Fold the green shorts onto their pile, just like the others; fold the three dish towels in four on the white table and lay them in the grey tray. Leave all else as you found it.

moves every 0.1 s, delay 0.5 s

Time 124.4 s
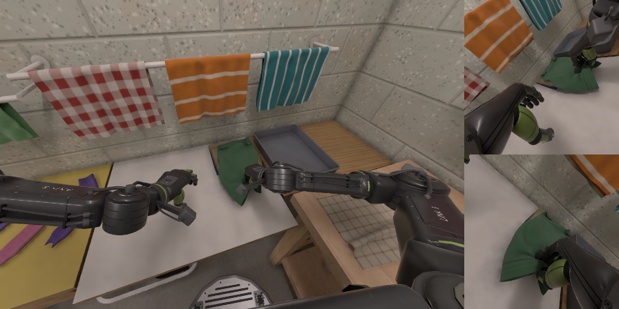C545 R519631338498600507466493594005t515540622i521560625m504559625r487555622l473556609e604580298 L467610315506598520475520405059t515490624i521416625m504416625r487416622l472414610e384548276 E492545

R495479514495501499500
R494479516495501498500
R493479518495501498500
R492480521496501499500
R492481523496501499500
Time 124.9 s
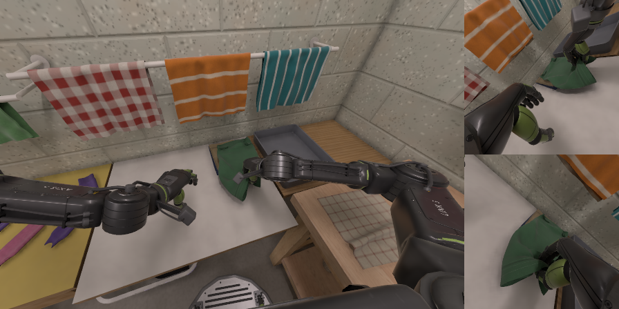C545 R518625340499600503468497595005t515540622i521560625m504559625r487555622l473556609e602576302 L467610315506598519475520405059t515490624i521416625m504416625r487416622l472414610e383547276 E492545

R492484523497500498500
R491486524498500499500
R491489526498500499500i499489497e481490511
R492490527498500499500
R492492526m500495498
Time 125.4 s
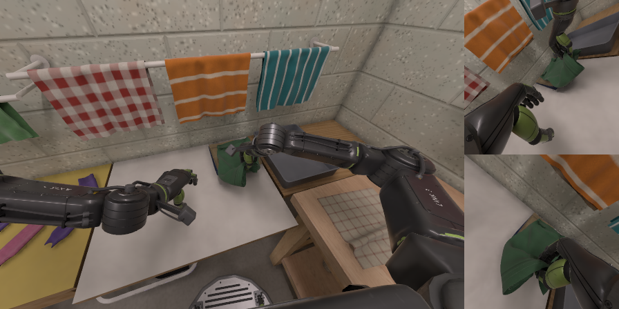C545 R514613350501600493469507595005t515540622i521560625m504559625r487554622l473556609e595570308 L467609315506598520475520405059t515490624i521416625m504416625r487416622l472414610e384547276 E492545

R491494524t502514495i499488496m500494498r500498499l500499500
R492497523
R493500522502501501500t502515494
R494503520504501501500
R494506518505500501500
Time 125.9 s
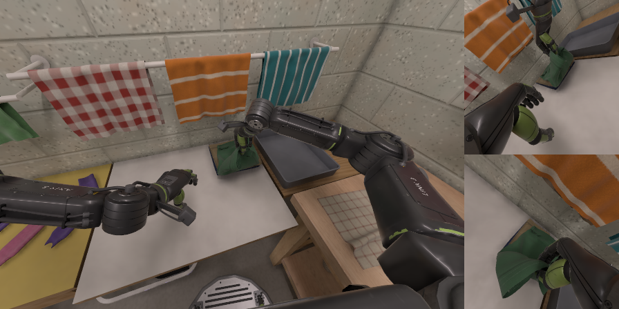C545 R510607364504599487470513594005t515539622i521559625m504559625r487554622l473556609e585565314 L467610315506598520475520405059t515490624i521416625m504416625r487416622l472414610e384548276 E492545

R495507516505500502500
R496507513505500502500i500488496
R498504507
hold
Rt502516494l500499500
